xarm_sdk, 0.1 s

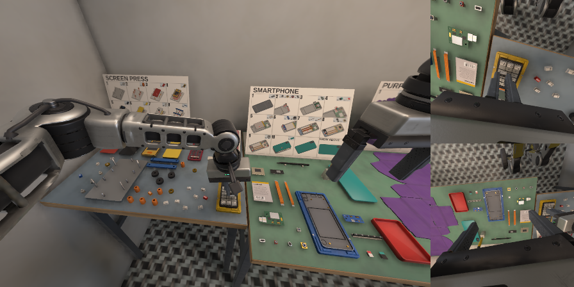R 289 -277 250, 0 0 -100, 0 100 0, 110. L 392 -64 56, 0 -16 -99, 12 98 -16, 12. Base. Camera 127 -3 443, 80 -3 -60, -3 -100 0
right.set_servo_cartesian([289.0, -277.3, 249.7, 180.0, 0.0, -180.0])
right.set_gripper_position(850)
left.set_servo_cartesian([392.0, -63.9, 55.9, -170.8, 0.9, 173.0])
left.set_gripper_position(95)
base.move(0.0, 0.0, 0.0)

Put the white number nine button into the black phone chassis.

right.set_servo_cartesian([289.0, -276.9, 250.0, 180.0, 0.0, -180.0])
left.set_servo_cartesian([387.1, -68.7, 51.8, -170.2, 0.0, 172.0])
left.set_gripper_position(57)
base.move(0.0, -0.1, 0.0)
